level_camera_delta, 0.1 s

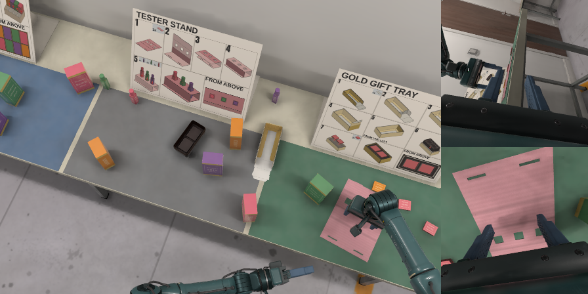R 427 1404 287, -1 100 0, -87 0 49, 77. L 265 1449 137, 98 0 20, 0 100 0, 39. Base. Camera 1445, 0 94 35, 100 0 0

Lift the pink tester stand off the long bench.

R501509499 L500500500500500500500 B500500500
